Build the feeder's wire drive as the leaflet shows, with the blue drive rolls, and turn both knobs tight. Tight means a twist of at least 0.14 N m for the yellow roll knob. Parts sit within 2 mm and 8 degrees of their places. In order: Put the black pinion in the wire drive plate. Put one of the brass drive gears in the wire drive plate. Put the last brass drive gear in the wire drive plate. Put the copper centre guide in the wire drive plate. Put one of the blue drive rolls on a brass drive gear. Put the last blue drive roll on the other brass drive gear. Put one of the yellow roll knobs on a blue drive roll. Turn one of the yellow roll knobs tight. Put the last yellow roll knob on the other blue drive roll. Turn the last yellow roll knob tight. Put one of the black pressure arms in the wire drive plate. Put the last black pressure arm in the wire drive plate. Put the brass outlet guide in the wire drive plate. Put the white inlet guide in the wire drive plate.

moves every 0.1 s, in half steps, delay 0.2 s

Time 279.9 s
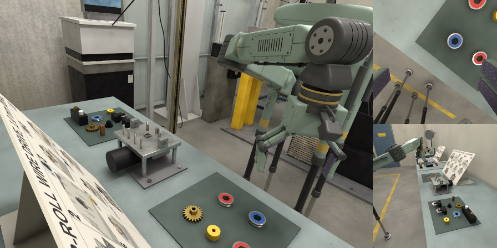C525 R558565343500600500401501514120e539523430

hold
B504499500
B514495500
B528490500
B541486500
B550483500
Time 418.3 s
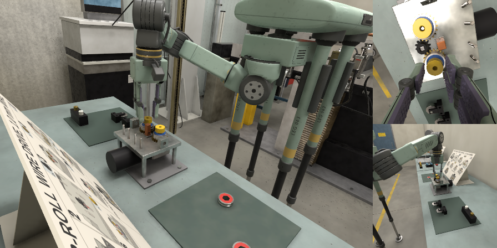C525 R478563398500600500414500450030e489525484

R502508501500486500500e506488505
hold
hold
R500500500500500500482
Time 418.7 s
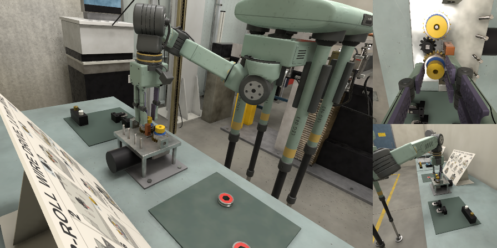C525 R478566398500600500427500431030e489524485

hold
hold
hold
R499500502
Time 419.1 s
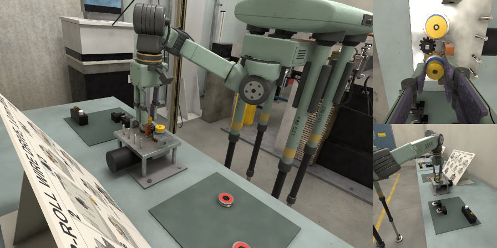C525 R478566398500600500428500431025e489524485

hold
R499500502500526500500
R500500500500570500500
R500500500500600500500
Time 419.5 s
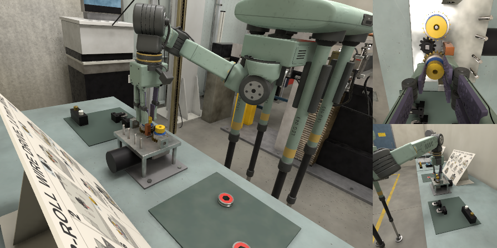C525 R478566398500600500426500433024e489524485

R499500502500612500500e515468504
R500500503500610500500e508486503
R500500503500610500500e503496502
R502500501500610500500e502498501
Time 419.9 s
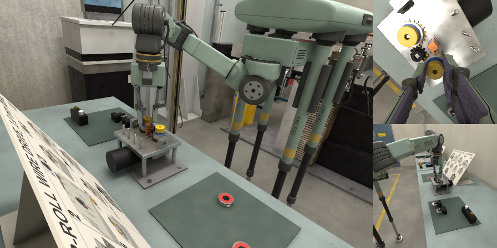C525 R478566397500600500400500501024e492518486

R502500501502612501500e497504500
R502500501502610501500e502498501
R503500502500610500500e502500501
R503500502500608500500e502498501
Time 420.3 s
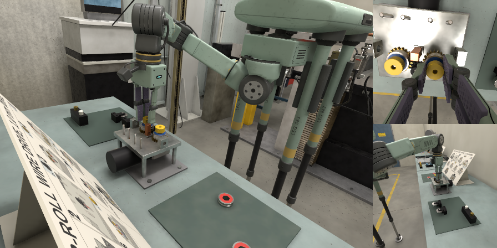C525 R477566397500600500434500575024e492518486

R503500502500610500500e498504499
R504500501500612500500e501496498
R503500500500608500500e500498497
R503500500500610500500e497504498
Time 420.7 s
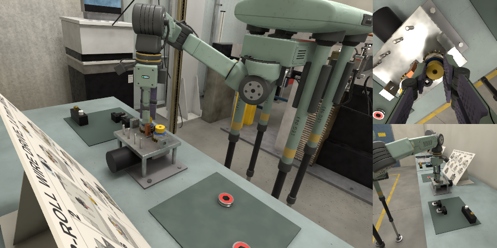C525 R477566398499600500510500599024e492518486

R503500500500610500500e498504499
R503500500500610500500
R503500500500612500500e516468500
R503500500500584500500e507484501
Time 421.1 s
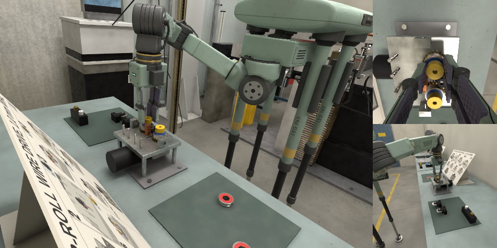C525 R477566398500600500581500559024e492518486

R501500498500540500500
hold
hold
R501500498500500500510
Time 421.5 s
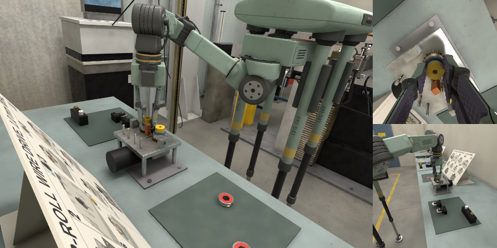C525 R477566398500600501599500513024e494513486

R501500498500500500506
R501500498
hold
R500498500500496500500
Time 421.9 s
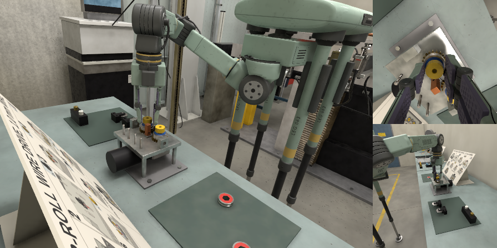C525 R478566398500600501599500513030e494513486

R500490500500482500500
R500482500498464499500
R498486499498436499500
R498494499500410500500e480538497
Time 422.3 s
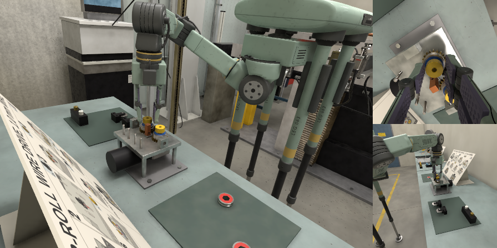C525 R478564398500600500597500522030e494514486

R501500498500400500500
R500502500500400500500
R500500500500398500500
R500500500500398500500e494514495
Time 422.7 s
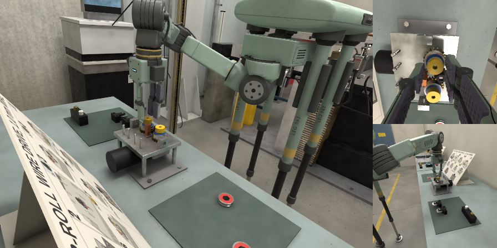C525 R478563397500600500564500577030e491520485

R500502500500398500500
R500500500500400500500e500502500
R500500500500400500500e503494500
R500500500500398500500e503492500
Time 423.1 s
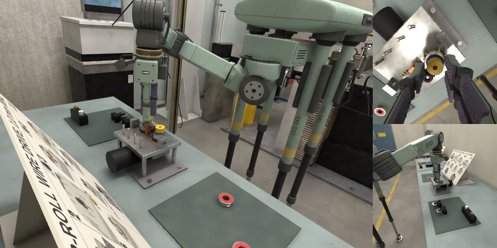C525 R478563397500600500491500600030e488526484

R500500500500400500500e500498500
R500500500500398500500e497506498
R500500500500396500500e500500500
R500500500500398500500e500500500
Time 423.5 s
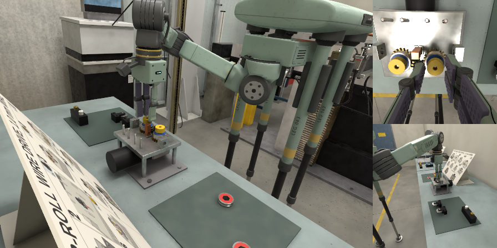C525 R478563397500600500425500566030e489525484

R502500501500400500500e503494502
R500500500500398500500
R499500502501400498500e500498497
R500502500501402498500e500498500
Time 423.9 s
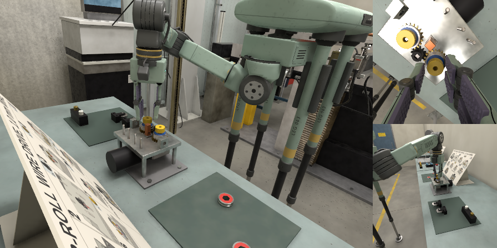C525 R478563398500600500400500494030e489525484

R500510500500426500500
R500518500500452500500e498510503
R500514500500476500500e502500504
Re503496502
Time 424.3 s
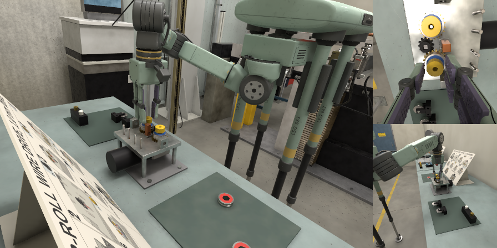C525 R478565398500600500423500436030e488526484

hold
R500500500500500500482
hold
hold
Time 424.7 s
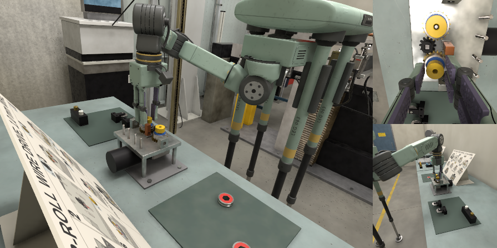C525 R478566398500600500427500431030e488526484

hold
hold
hold
R500500500500508500500
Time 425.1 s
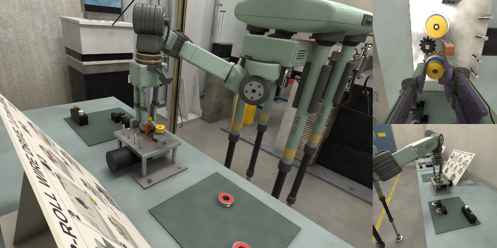C525 R478566398500600500428500431024e488526484

R500500500500548500500
R500500500500588500500
R500502500500608500500
R500502500500608500500
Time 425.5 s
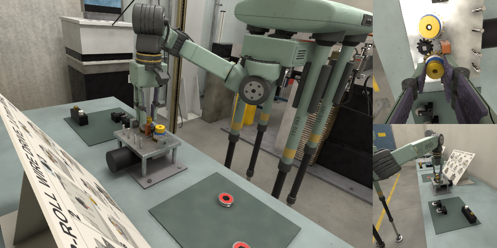C525 R478566398500600500413500452024e489525485

R502502501500610500500e509482505
R502502501502608501500e502496501
R502502501502610501500e497504500
R502502501500610500500e502498501
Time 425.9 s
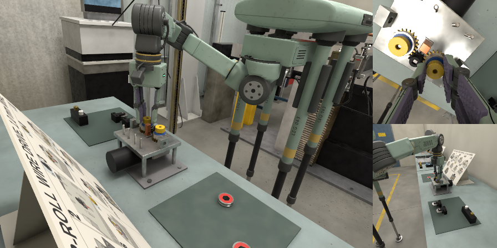C525 R478566397500600500405501532024e492518486

R502502501502608501500e502498501
R502502501502610501500e503496500
R502502501500608500500e500500500
R503502500500610500500e496506499
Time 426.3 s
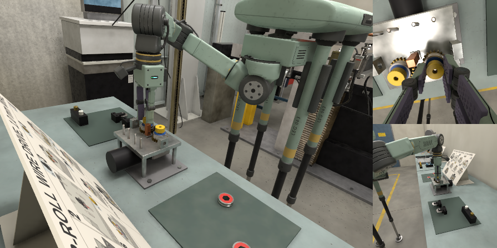C525 R477566398500600500459500591024e492517486

R503502500502608501500e498502499
R503502500500610500500e498504499
R503502500500610500500e502498501
R503502500500608500500e500498500
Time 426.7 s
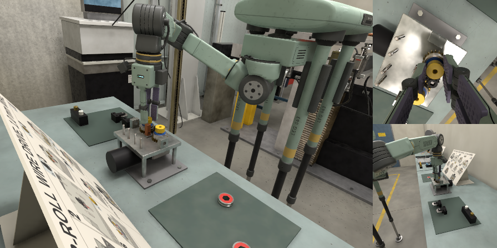C525 R477566398499600500541500591024e492517486

R503502500500608500500e503494500
R503502500500602500500
R503502500500564500500e508484499
R501502498500524500500
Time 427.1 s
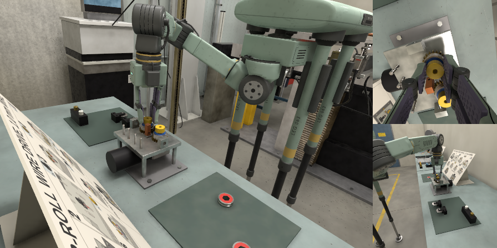C525 R477566398500600500595500532024e493516486

hold
hold
R501502498500498500510
R501502498500498500506
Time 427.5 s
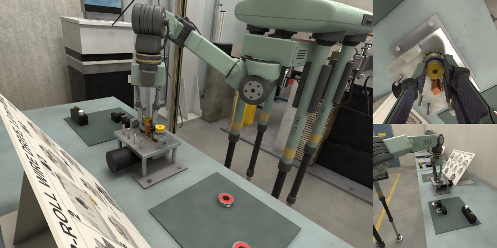C525 R477566398500600500599500513024e494514486

hold
hold
R500496500500496500500
R500488500500482500500
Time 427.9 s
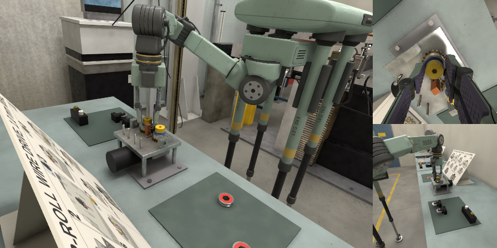C525 R478566398500600500599500513030e494514486

R500480500500464500500
R500486500500436500500
R500494500500412500500
R500500500500402500500
